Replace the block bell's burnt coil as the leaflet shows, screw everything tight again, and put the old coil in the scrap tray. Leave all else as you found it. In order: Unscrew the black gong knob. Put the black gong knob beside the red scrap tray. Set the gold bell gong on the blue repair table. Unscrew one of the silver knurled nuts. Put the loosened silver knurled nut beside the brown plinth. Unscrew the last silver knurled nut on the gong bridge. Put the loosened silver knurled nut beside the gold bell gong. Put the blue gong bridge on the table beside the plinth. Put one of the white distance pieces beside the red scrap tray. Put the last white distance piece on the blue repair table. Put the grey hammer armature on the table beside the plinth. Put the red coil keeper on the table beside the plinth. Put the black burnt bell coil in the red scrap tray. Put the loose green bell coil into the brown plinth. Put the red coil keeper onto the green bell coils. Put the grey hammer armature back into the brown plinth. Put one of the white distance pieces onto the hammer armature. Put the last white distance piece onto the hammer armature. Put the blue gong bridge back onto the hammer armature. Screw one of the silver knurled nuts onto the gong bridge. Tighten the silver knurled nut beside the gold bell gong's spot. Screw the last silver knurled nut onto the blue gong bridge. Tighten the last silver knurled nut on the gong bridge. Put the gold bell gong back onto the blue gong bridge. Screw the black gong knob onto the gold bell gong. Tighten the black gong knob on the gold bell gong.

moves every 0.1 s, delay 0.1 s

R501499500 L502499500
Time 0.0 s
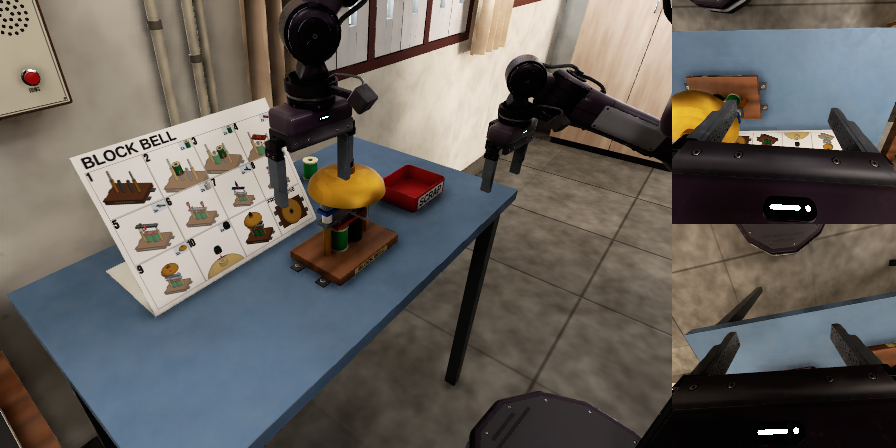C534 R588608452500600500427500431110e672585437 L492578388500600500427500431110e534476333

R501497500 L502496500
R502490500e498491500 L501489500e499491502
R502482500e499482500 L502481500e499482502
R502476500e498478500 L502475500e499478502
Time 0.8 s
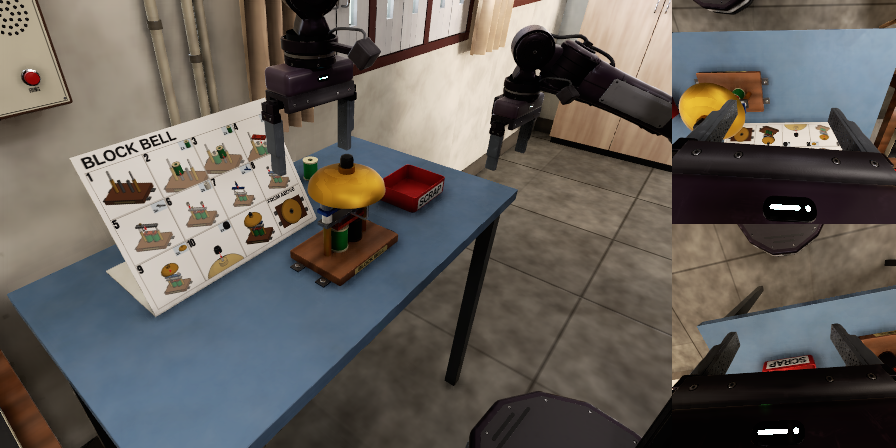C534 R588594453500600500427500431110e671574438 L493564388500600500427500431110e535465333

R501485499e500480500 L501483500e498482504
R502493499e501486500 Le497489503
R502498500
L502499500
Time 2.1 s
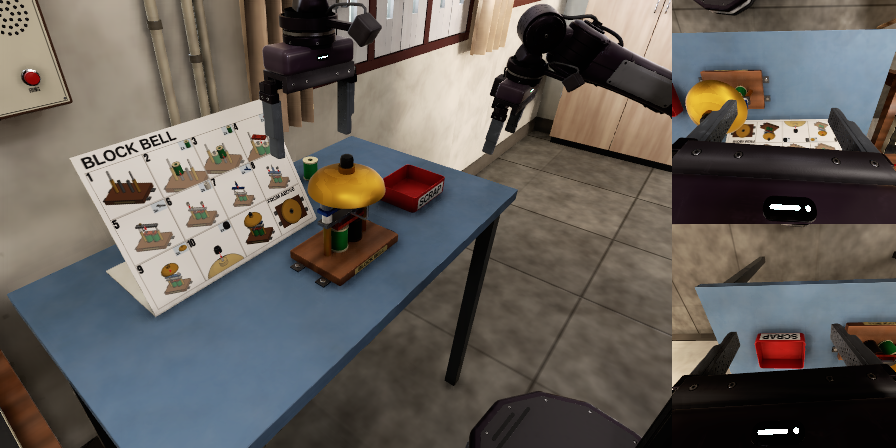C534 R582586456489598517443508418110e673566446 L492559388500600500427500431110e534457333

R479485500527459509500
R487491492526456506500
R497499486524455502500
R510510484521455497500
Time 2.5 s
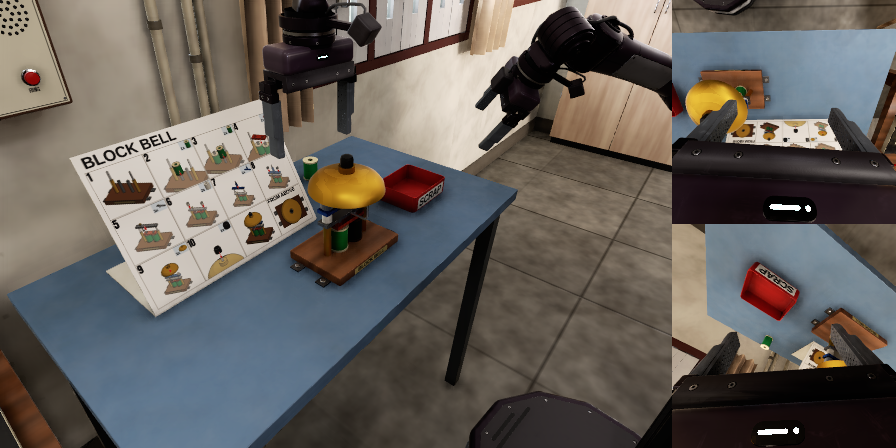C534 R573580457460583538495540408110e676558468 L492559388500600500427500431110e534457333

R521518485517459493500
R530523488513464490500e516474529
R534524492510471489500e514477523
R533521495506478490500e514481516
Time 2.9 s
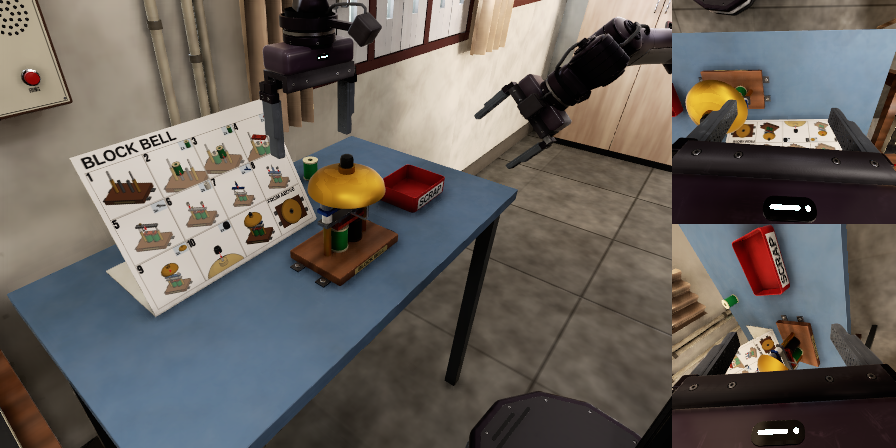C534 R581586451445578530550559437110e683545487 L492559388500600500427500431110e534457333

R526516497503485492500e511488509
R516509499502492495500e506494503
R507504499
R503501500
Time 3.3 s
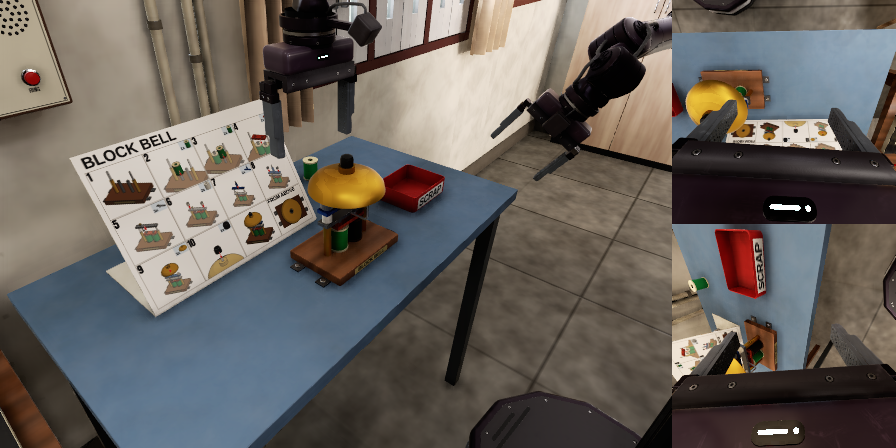C534 R591593450448582523570556456110e687538492 L492559388500600500427500431110e534458333

hold
hold
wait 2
R502500500
R503500500
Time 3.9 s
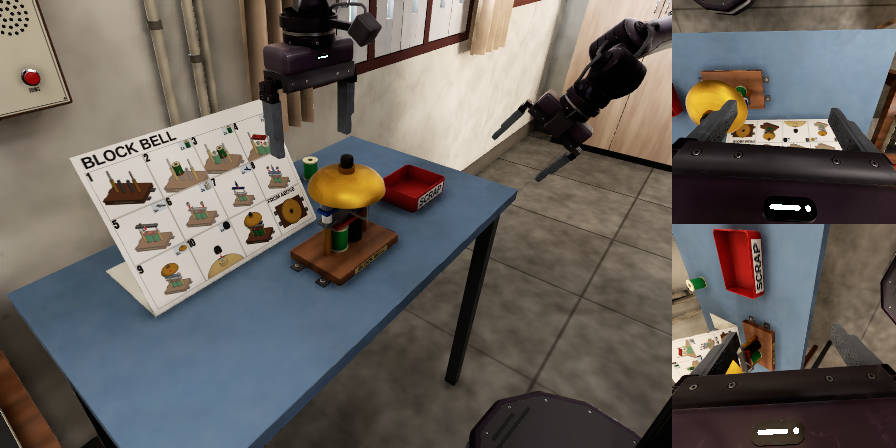C534 R592594450448583522570556456110e687538492 L492559388500600500427500431110e534457333

hold
hold
hold
B503502504
B509508514
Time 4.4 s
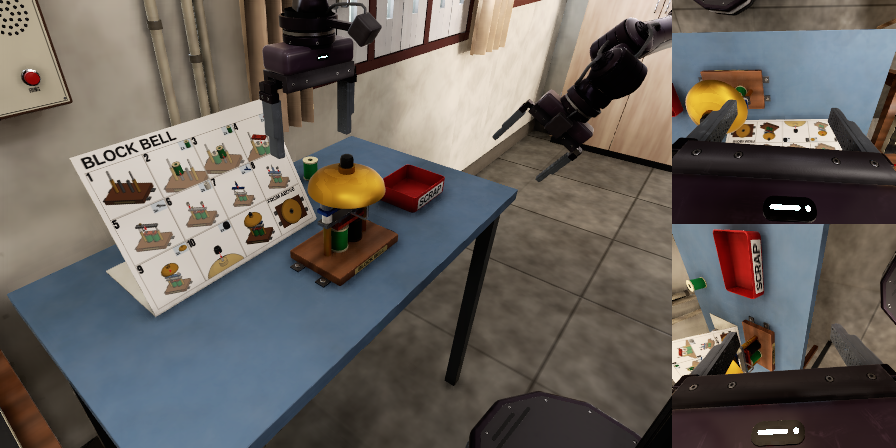C534 R592594450448583522570556456110e687537493 L492559388500600500427500431110e534457333

B518516527
R497500499 B526523539
B533530550
R496500498500500499500 B539535559
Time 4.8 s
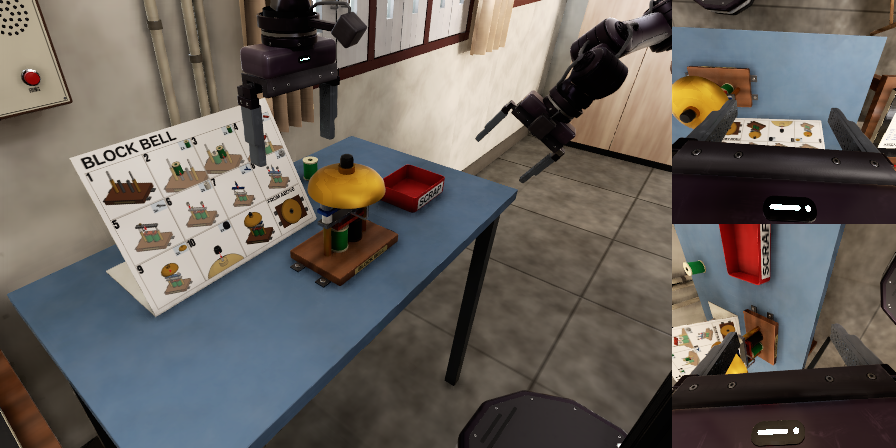C534 R579593447446582518573556461110e670537496 L485558378500600500433499426110e529457326

B543539566
B543541568
B543542568
R504499498 B542540566
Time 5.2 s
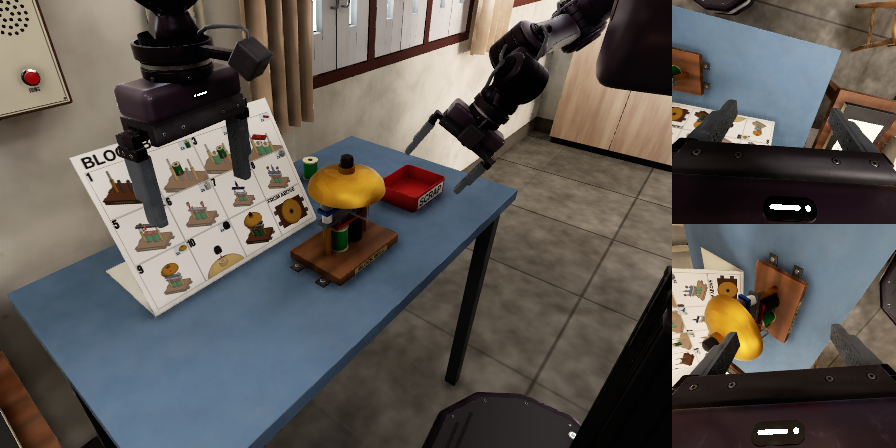C534 R541594432445583507580555476110e623538498 L462559346500600500448500414110e517457304

B539536561
B534531553
B527525542
B520518530
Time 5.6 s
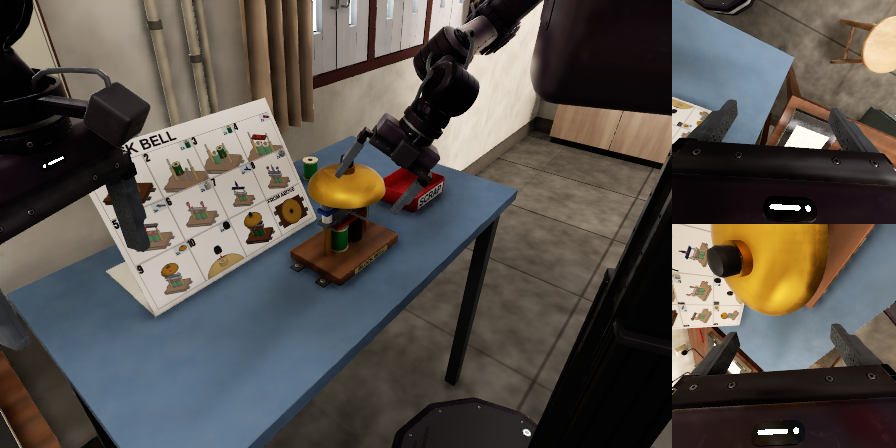C534 R510594411444583497583555491110e578538491 L448560311501600500465501406110e511458281

B512510518
hold
hold
hold
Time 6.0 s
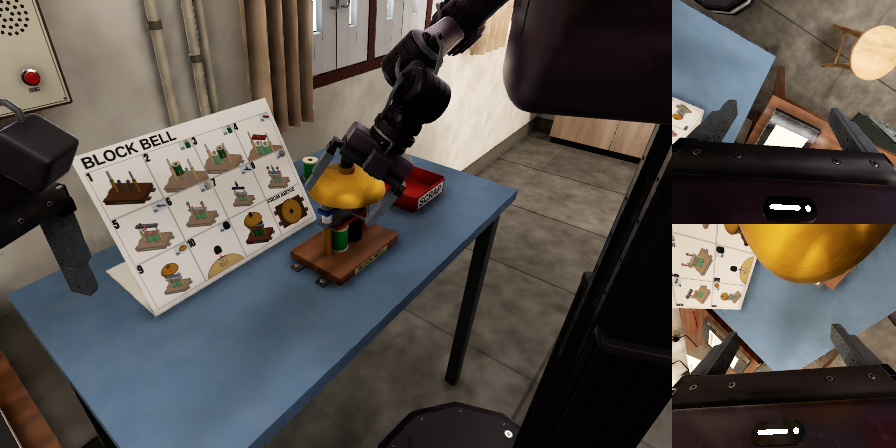C534 R501593403445583494583555497110e564537488 L446559299500600500471500404110e510457272

hold
hold
hold
hold
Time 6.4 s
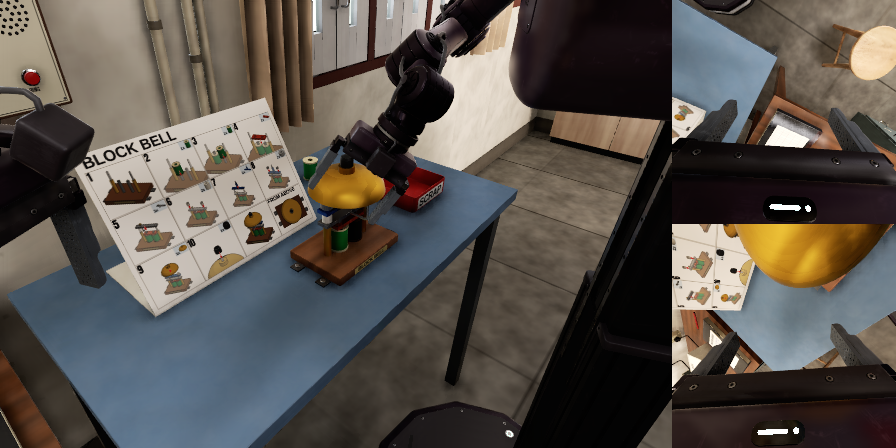C534 R502593404444583494583556496110e564538487 L446559300500600500471500404110e509457273

hold
hold
hold
hold
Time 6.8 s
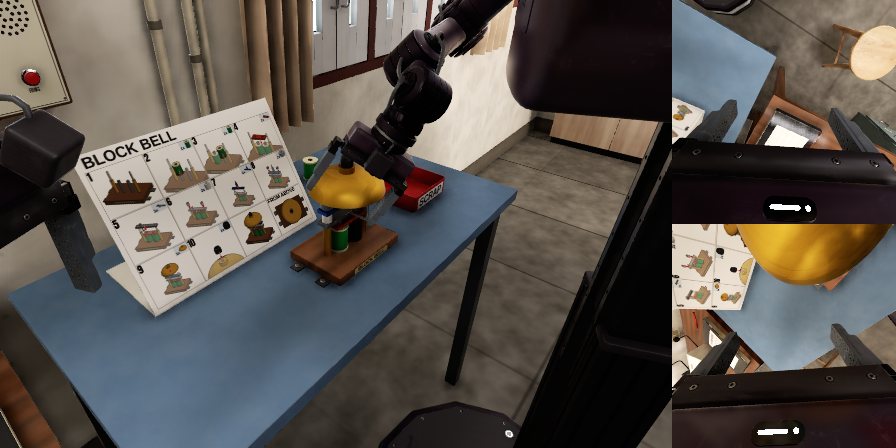C534 R502593403444583494583556496110e564538487 L446559300500600500471500404110e510457273

R500500499499500500500
R499499497498499500500e496498500
R498497495497498500500e491495501
R497496493496497500500e488492502
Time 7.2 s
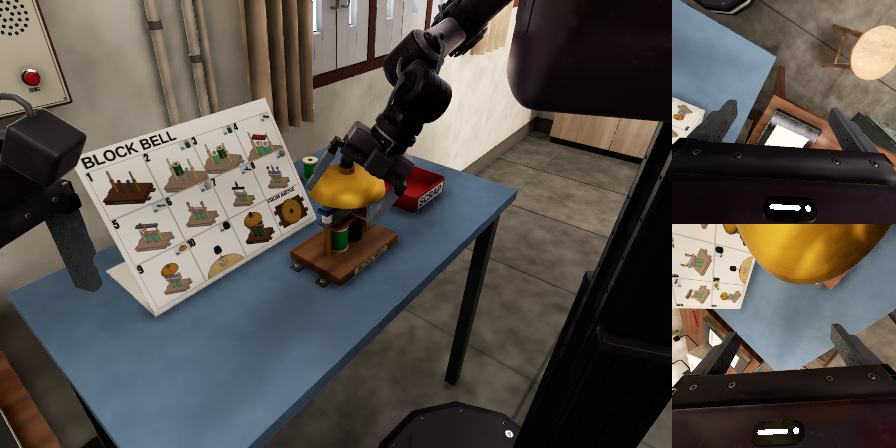C534 R501593403444583492583555496110e563538487 L446559300500600500471500404110e509458273

R497496492495497500500e486489503
R497496491494496499500e484485503
R497495492494496497500e481482503
R498495493494496496500e479478503
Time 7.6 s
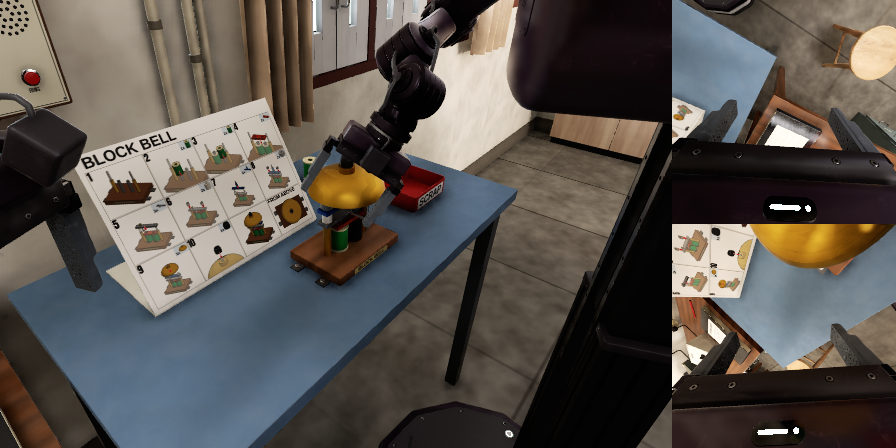C534 R499592399446582484584555496110e557533489 L446559300500600500471500404110e510458273

R500495496494496494500e479475504
R502496500495497492500e480472504
R503496505497498491500e480469503
R504496510498499490500e481464503
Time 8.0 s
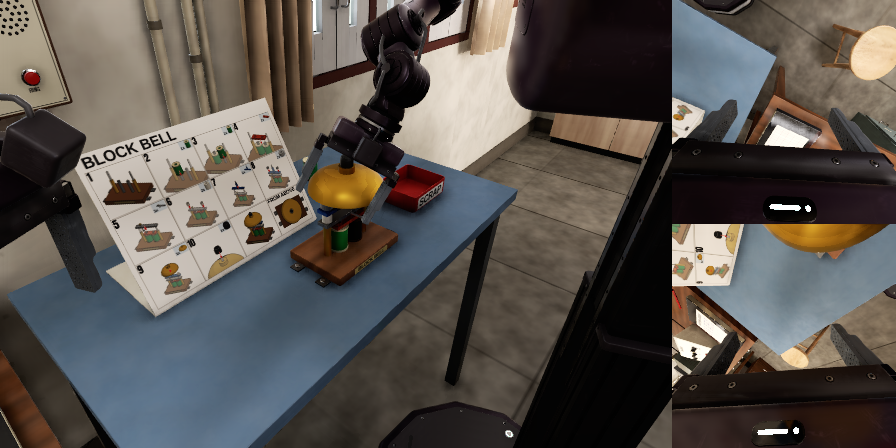C534 R499590397454585474588546496110e549522490 L446559300500600500471500404110e510457273

R505496516500501488500e482462502
R505495521502503487500e485463502
R506494526503505487500e489463499
R506492530504507487500e492461499
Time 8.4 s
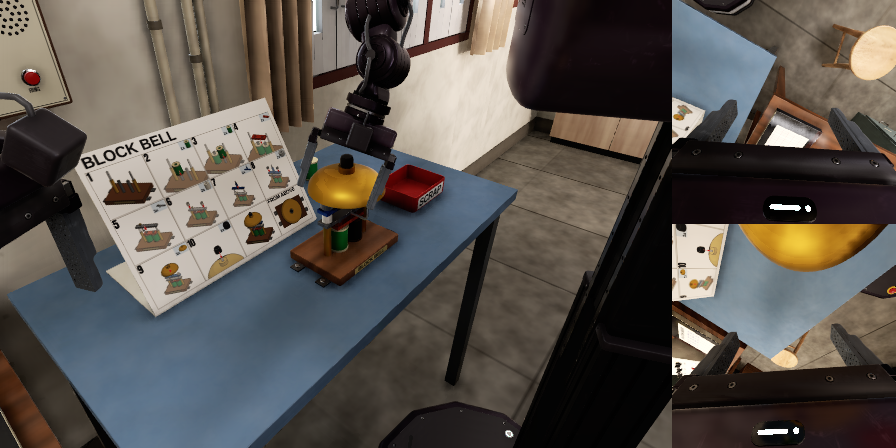C534 R500588403469591474595531495110e542506491 L446559300500600500471500404110e510457273

R506490532506509488500e492461498
R506488533507510488500e495464497 Le498501502
R506486533506511489500e498467496
R506485531506512490500e501470498
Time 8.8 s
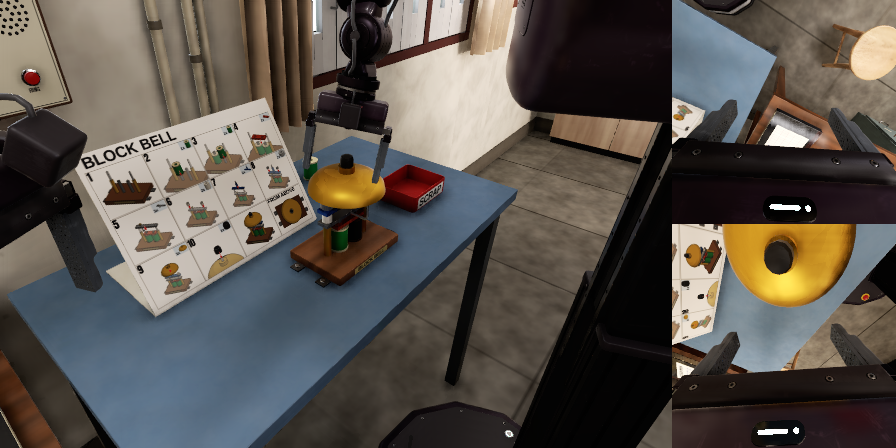C534 R502584417484598485598513484110e539489491 L446559300500600500471500404110e510458273

R506486529506511492500e501474496
R505487525506510493500e501478497
R505488520505509494500e501481497
R504489516504508496500e501484496
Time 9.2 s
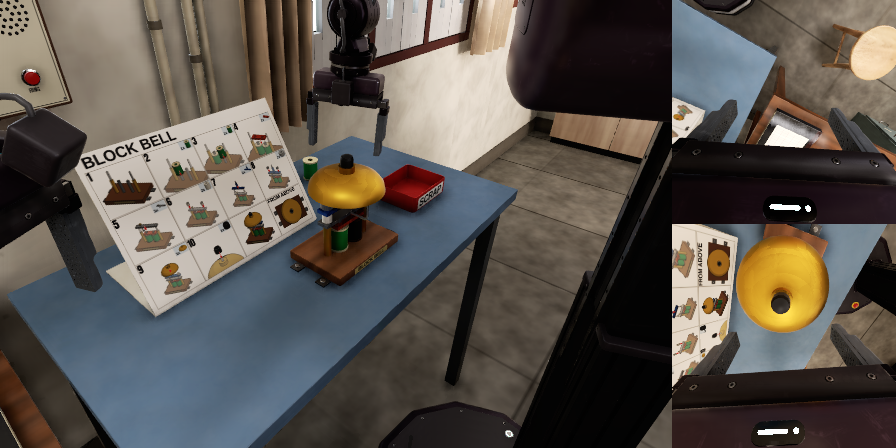C534 R504578429495600495595503468110e541477491 L446559300500600500471500404110e510458273

R503492512503505497500e500489497
R503495507502503498500e499495498
Re499499499
hold
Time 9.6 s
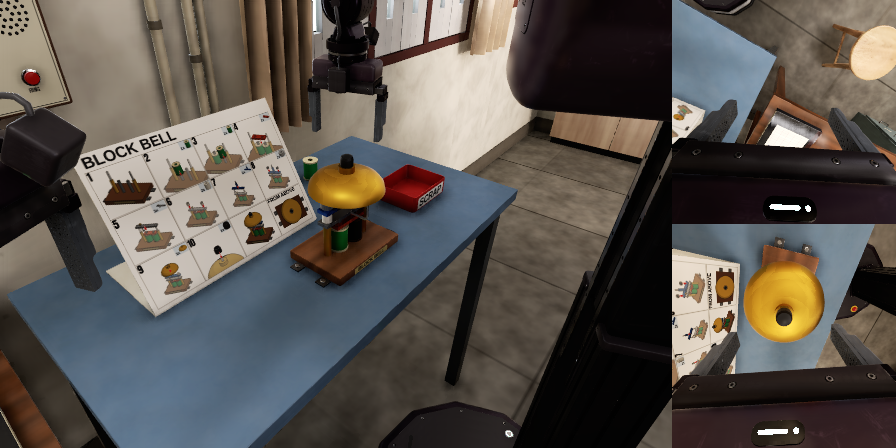C534 R505575434500600500591500459110e541472490 L446559300500600500471500404110e510457273

hold
hold
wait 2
R501504501500515500460
R501507501500532500460
